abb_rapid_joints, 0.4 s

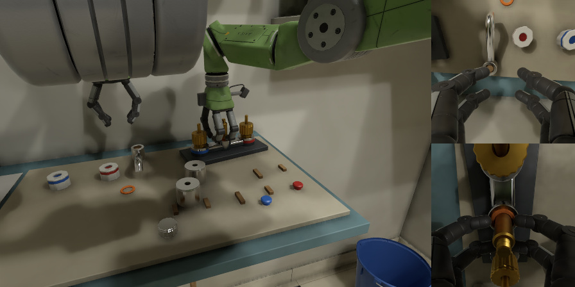R joints -23 34 31 27 143 112 -24, 605 27 55, 0 0 -100, -98 -18 0, 26, tips 19 -21 131, 18 21 131, -18 15 129, -18 -14 129. L joints 8 24 59 18 44 -125 -49, 624 277 140, 0 0 -100, -10 100 0, 37, tips 19 27 146, 18 -26 146, -18 -27 147, -18 26 146. Torso joints 786. Base. Camera -35 187 336, 89 -21 -41, -24 -97 -3
T_ROB_R: MoveAbsJ [-23.1,34.1,30.7,27.2,143.4,112.2,-23.9], vmax, fine, tool0;
T_ROB_R: g_MoveTo 26.2;
T_ROB_R: Set_thumb [18.7,-21.4,131.2];
T_ROB_R: Set_index [18.4,20.8,131.3];
T_ROB_R: Set_middle [-18.4,14.8,129.0];
T_ROB_R: Set_ring [-18.4,-14.3,129.2];
T_ROB_L: MoveAbsJ [8.3,23.8,58.7,18.4,44.1,-125.4,-48.6], vmax, fine, tool0;
T_ROB_L: g_MoveTo 36.9;
T_ROB_L: Set_thumb [18.8,26.5,146.2];
T_ROB_L: Set_index [18.4,-26.4,146.4];
T_ROB_L: Set_middle [-18.4,-26.6,146.8];
T_ROB_L: Set_ring [-18.4,26.2,146.1];
Set_torso [786.4];
Set_base [0.0,0.0,0.0];

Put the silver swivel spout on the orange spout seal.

T_ROB_R: MoveAbsJ [-23.2,34.1,31.1,27.2,143.1,112.9,-23.7], vmax, fine, tool0;
T_ROB_R: g_MoveTo 36.6;
T_ROB_R: Set_thumb [18.9,-27.3,131.4];
T_ROB_R: Set_index [18.4,25.1,130.9];
T_ROB_R: Set_middle [-18.4,23.9,130.0];
T_ROB_R: Set_ring [-18.4,-24.3,130.2];
T_ROB_L: MoveAbsJ [7.6,24.8,61.7,11.6,41.7,-121.4,-18.1], vmax, fine, tool0;
T_ROB_L: g_MoveTo 37.0;
T_ROB_L: Set_thumb [18.7,26.6,146.2];
T_ROB_L: Set_index [18.4,-26.8,146.4];
T_ROB_L: Set_middle [-18.4,-26.5,146.8];
T_ROB_L: Set_ring [-18.4,26.6,146.1];
Set_base [0.1,0.0,0.0];
